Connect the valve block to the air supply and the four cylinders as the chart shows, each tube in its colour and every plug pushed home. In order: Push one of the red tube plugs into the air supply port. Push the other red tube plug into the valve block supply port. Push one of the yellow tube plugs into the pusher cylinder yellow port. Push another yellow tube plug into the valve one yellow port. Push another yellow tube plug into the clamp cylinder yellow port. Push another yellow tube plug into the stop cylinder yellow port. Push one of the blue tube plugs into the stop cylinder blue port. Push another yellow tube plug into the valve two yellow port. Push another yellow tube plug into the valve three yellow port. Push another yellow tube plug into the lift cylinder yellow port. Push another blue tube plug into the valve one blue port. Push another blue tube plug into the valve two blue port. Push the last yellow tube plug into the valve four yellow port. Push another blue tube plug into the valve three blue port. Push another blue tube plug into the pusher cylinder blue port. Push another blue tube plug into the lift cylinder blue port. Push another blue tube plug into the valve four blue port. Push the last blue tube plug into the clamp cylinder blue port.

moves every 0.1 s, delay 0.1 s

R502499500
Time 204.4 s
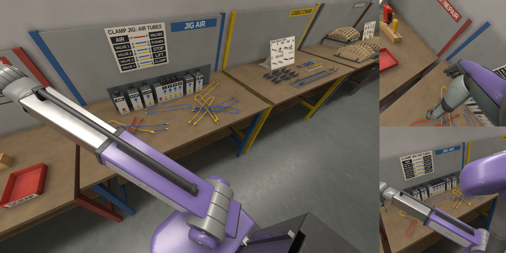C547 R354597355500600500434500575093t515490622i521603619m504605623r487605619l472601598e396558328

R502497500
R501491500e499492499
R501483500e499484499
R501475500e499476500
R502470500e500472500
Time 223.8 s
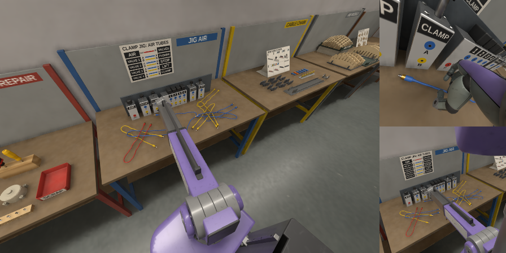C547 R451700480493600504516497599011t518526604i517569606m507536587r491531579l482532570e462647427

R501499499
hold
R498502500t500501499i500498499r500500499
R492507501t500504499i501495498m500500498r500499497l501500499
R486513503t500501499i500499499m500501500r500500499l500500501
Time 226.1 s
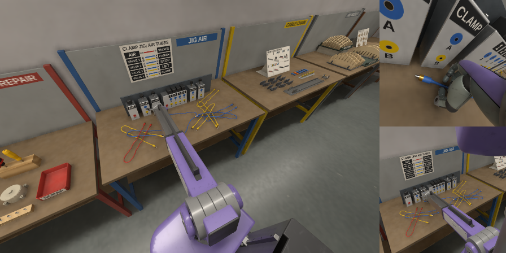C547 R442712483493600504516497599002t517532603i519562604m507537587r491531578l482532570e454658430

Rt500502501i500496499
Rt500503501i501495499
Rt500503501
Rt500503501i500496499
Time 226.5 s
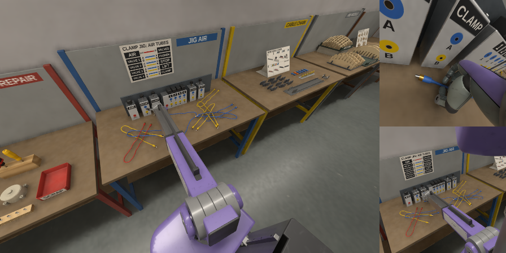C547 R442712483493600504516497599000t517535602i519557603m507537587r491531578l482532570e454658430

Rt500503501i500496499
Rt500503502i500496499
Rt501503502i501496499
Rt500504501i501495498
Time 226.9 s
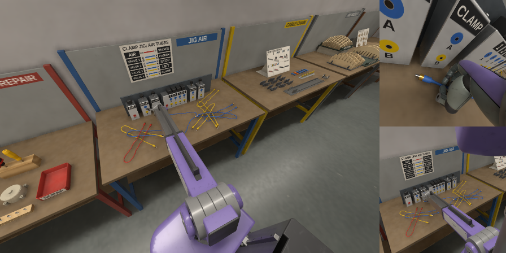C547 R442712483493600504516497599000t517538603i519555604m507537587r491531578l482532570e454658430

Rt500504501
Rt501503499i501496497m500499500l501500500
Rt501509496i502490493m500498496r500499496l501500497
Rt502515491i503485488l502499496
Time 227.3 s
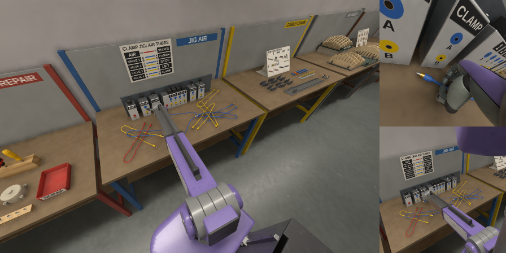C547 R442712483493600504516497599000t518538603i520554604m507536586r491531577l482532570e454658430

Rt502516490i503484487m500498496r500499496
Rm500498496r500499496l502500496
R501503500m500498496r500499496l502500496
Rm500499496r500499496
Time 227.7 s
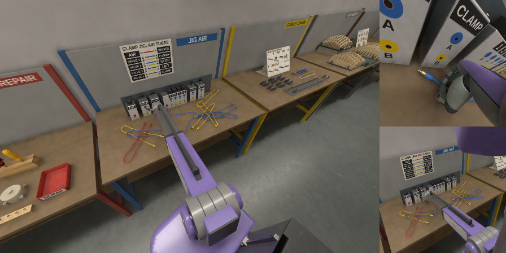C547 R442712483493600504516497599000t518539603i520554603m507533580r492530573l483531564e454658430

R501501500m500499496r500499496l501499496
R502495499m500499496r500499496l500499496
R504487496m500499496r500499496
R508474492500498500500t502516490m500499496r500499496l500500498
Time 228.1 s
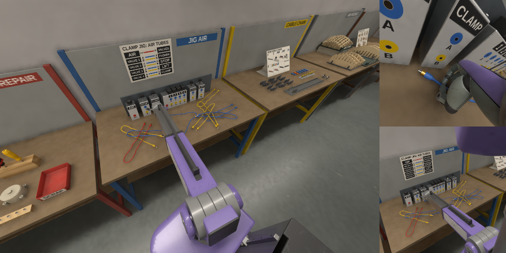C547 R442711482493600504516497599000t518539603i520554604m507532576r492529569l483530559e455656429

R514465485499495500500m500499496r500500496l500501498
R524463476498489500500m500500497r500500496
R532466467498483500500m500500497
R536469463497480500500m500501498r500500497
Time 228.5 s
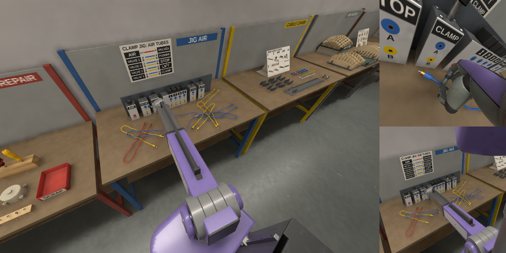C547 R450698474493600502504498600000t518539603i520554604m507532572r492528565l483531557e465645422

R537471463497479500500
R538471464497478500500l501500500
R538475462497477500500
R536485458496477499500
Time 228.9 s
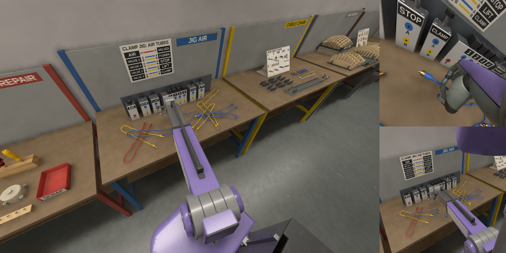C547 R463688460494600497477501597000t518539603i520554604m507533570r492528564l483531556e483635411

R532497453496477499500
R526511450496477499500
R522520448497477499500
R520525448497478498500
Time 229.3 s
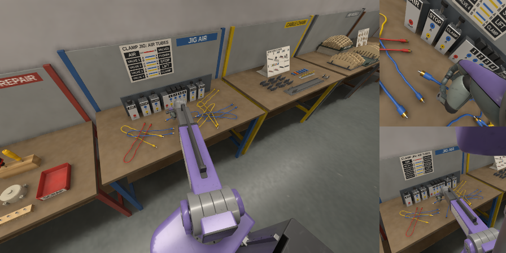C547 R473690442497600492449505586000t518539603i520554604m507533570r492528564l483531556e497636399

R519525450497479498500
R519526450497479498500
R517528455497481498500
R512531468498487499500
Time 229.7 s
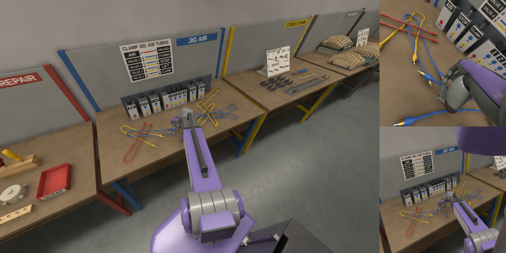C547 R480700424502599489429509570000t518539603i520554604m507533570r492528564l483531556e505643388

R507532482498492499500
R503527493
R501520498
R500511499
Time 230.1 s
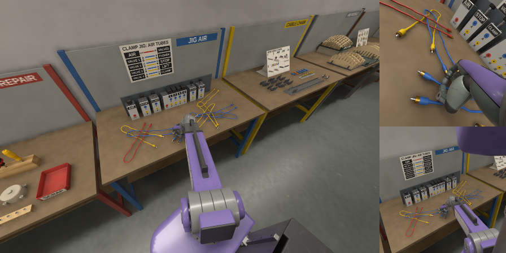C547 R482710419504599488424511564000t518539603i520554604m507533570r492528564l483531556e506651386

hold
hold
hold
hold
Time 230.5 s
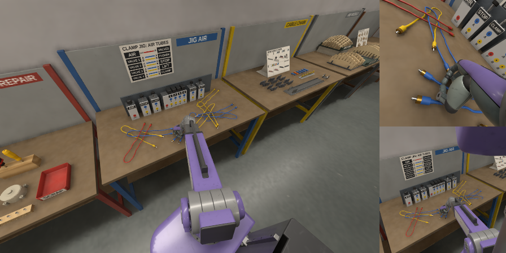C547 R482712419504599488424511565000t518539603i520554604m507533570r492528564l483531556e506652386

hold
hold
Rt502512492i503488490m500500502r500501501l500500502
R500498499t500501498i500499497m500501508r500500504l501499505
Rt500490501i498511501m500503510r499502509l500500508
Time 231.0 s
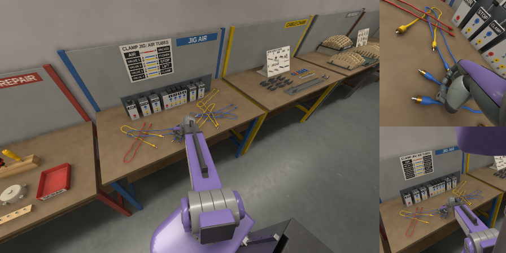C547 R482711419504599488424511565000t518539603i519555604m507533573r492529566l483531558e506652386

Rt499489500i498514502m500502509l499502512
Rt500487502i498515502r499501505l499502510
Rt500493501i499507501m500501503r500501503
R500500500t500497501m499501503r500501503
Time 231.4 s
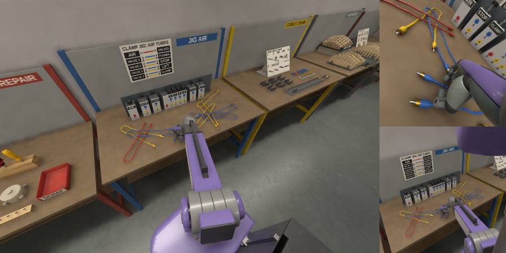C547 R482711419504599488424511565010t517526604i518569605m507535582r491530575l482532569e506652386

Ri500501501r500501503
R500500500m500501503
R500499500m500501503
R500494499i499502501
R500488499
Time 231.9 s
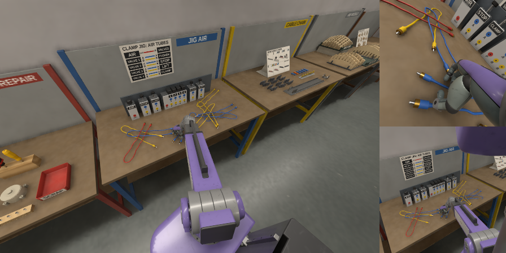C547 R482711419504599488424511565012t517526604i518569605m506536585r492531578l482532570e506652386

R502478502i499500500m500500501
R504470505i500499500
R507467510
R510470513
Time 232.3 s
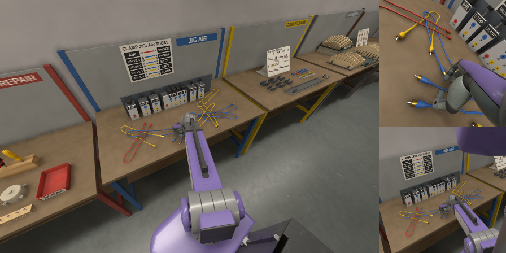C547 R482702420504599488424511565012t517526604i517570606m506536587r492531578l482532570e507644387

R511480514
R510492513
R507499509
R504501504
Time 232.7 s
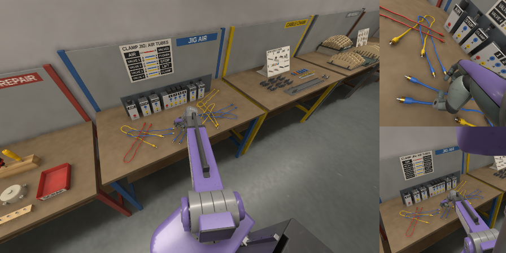C547 R486696425504599488424511565012t517526604i517570606m506536587r492531578l482532570e510640392

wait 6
R500500500
hold
hold
hold
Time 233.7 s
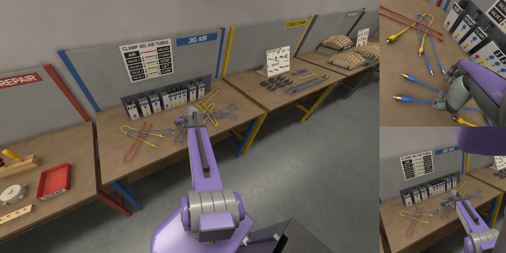C547 R487697426504599488424511565012t517526604i517570606m506536587r492531578l482532570e510640392

B502500500
B510501500
B523502500
B537504500
B548505500
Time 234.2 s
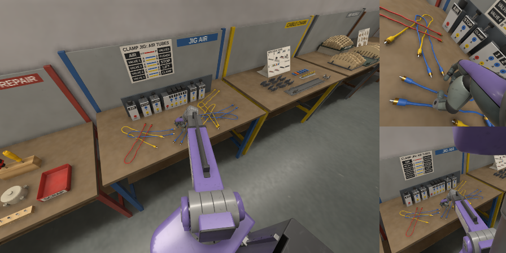C547 R484696429504599488424510565012t517526604i517570606m506536587r492531578l482532570e505640397

B554505501
B555505501
B551505500
R500499499 B542504500
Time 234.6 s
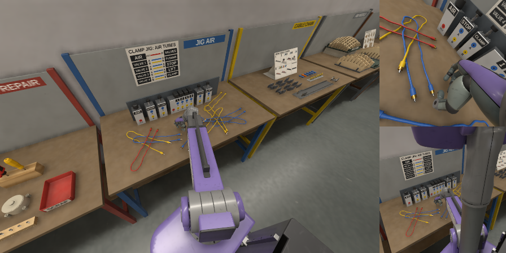C547 R476692429504599488424511564012t517526604i517570606m506536587r492531578l482532570e499635397

B530503500
B516502500
hold
hold
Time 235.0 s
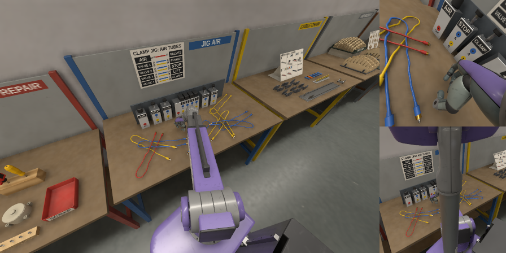C547 R478698423504599488424511564012t517526604i517570606m506536587r492531578l482532570e502641389

hold
hold
R497499499500505500500
R493498498500511501500
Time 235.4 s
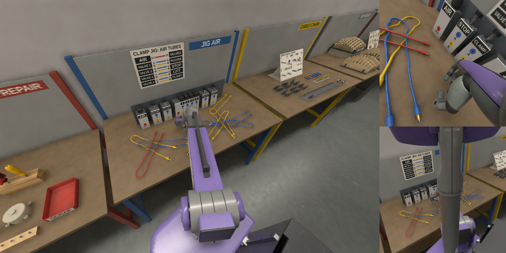C547 R483696423504599488424511564012t517526604i517570606m506536587r492531578l482532570e506639389

R488497497500519502500
R484497497500523502500
R482496496500527502500
R481496496500528502500
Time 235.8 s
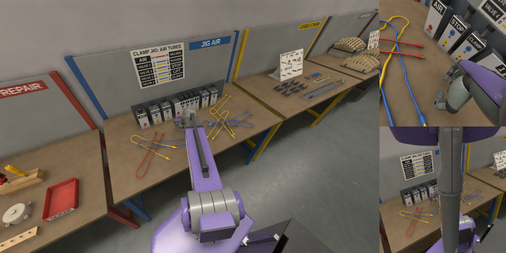C547 R478695422499599487441510580012t517526604i517570606m506536587r492531578l482532570e500639383

R481497496501529502500
R481497496501530502500
R481497495501530502500
R480496495501530503500
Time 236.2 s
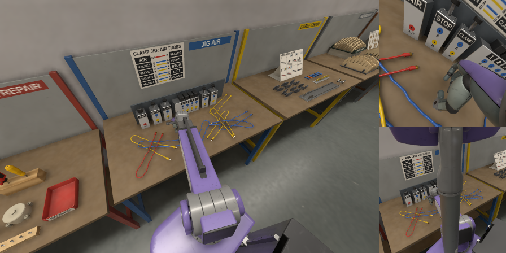C547 R471694421492599489475509596012t517526604i517569606m506536587r492531578l482532570e490638376

R480496495502529502500
R480497495502529502500
R480497495502530502500
R480497495502530502500
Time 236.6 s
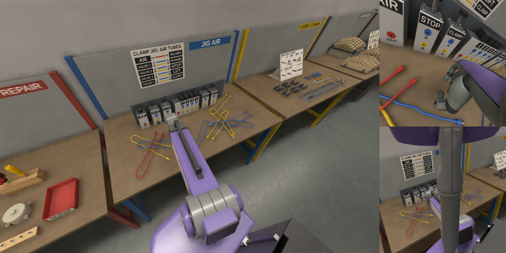C547 R463693419486599495512506599012t517526604i517569606m506536587r492531578l482532570e478638370

R480496495502530502500
R479497495502529501500
R480498496502529501500
R480500496502530501500
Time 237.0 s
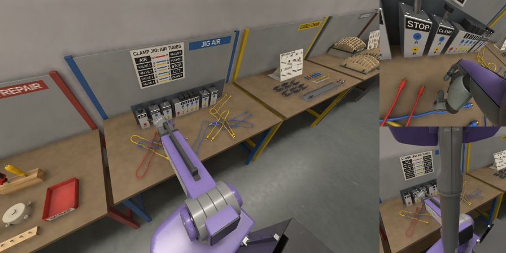C547 R455692418484599504548505588012t517526604i517569606m506536587r492531578l482532570e463638368

R481503496502530501500
R481505495502529501500
R481507495502529500500
R480508495502529500500
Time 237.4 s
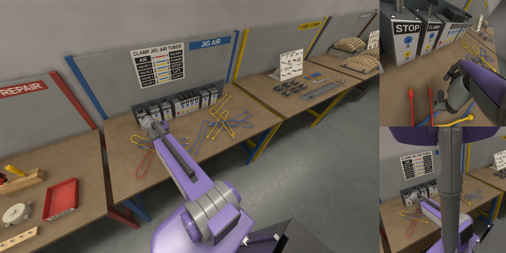C547 R448693417486598513577503563012t517526604i517569606m506536587r492531578l482532570e448640370

R480508496502530500500
R480507496502530500500
R480506497502529500500
R479506497501529500500
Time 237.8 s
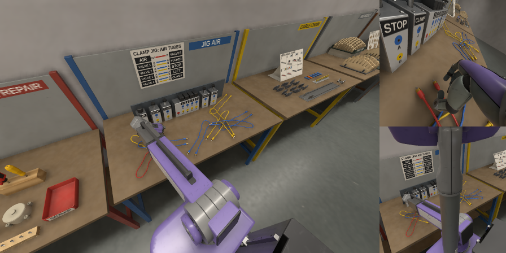C547 R441696415492598521595501530012t517526604i517569606m506536587r492531578l482532570e433644375

R481505497501526500500
R484505497501522499500
R488504497501517499500
R492503499500513499500
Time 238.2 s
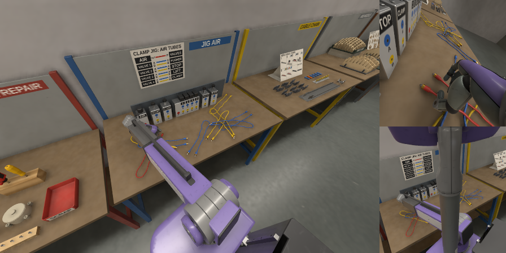C547 R434699414501597524600500498012t517526604i517569606m506536587r492531578l482532570e421647381

R496501500500507500500
R499500500
hold
hold
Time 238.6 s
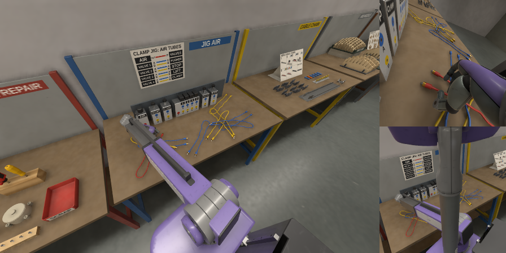C547 R432699414503597524599500489012t517526604i517569606m506536587r492531578l482532570e419647383

hold
hold
R502499500
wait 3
R502500501
R502504505500498500500
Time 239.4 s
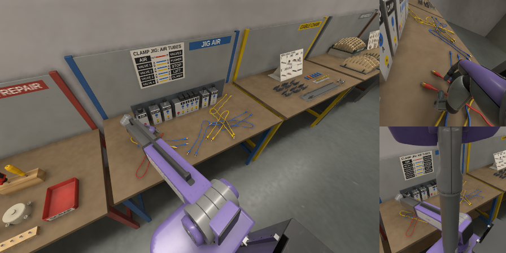C547 R432699414503597524599500489012t517526604i517569606m506536587r492531578l482532570e420647383

R503510510500496499500
R504516515500494498500
R505520517500493498500
R505520514500494498500
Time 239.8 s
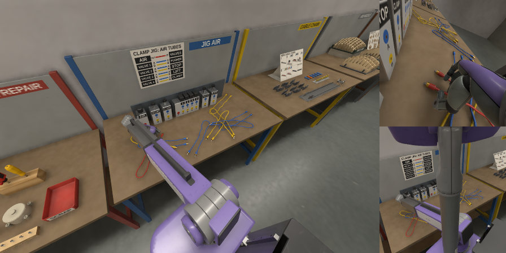C547 R433704418503597524600498494012t517526604i517569606m506536587r492531578l482532570e420652386

R503518509500496499500
R502514504
R501511502500499500500
R501506501
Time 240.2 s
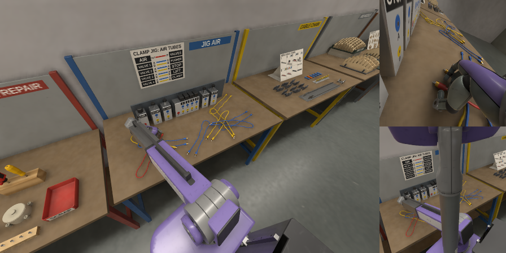C547 R434710422504597524600497499012t517526604i517569606m506536587r492531578l482532570e421658388

R501503500
R501502500
R501501500t500501501
Ri500499500
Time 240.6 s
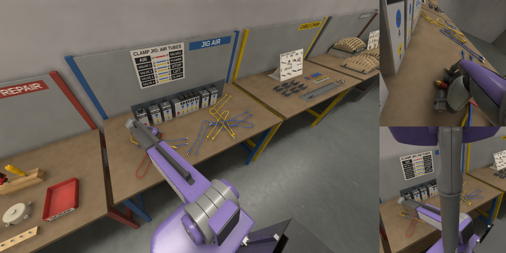C547 R434711422503597524600497500012t517526603i517569606m506536587r492531578l482532570e420658388

hold
hold
hold
Ri500500499
hold
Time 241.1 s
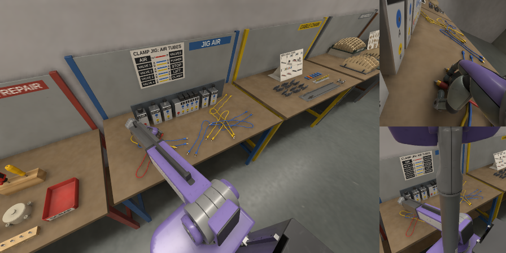C547 R434711422503597524600497500011t517526604i517569606m506536587r492531578l482532570e421658388

hold
R501502500t500503501i500496500
Rt500505500
R501503500i500496500
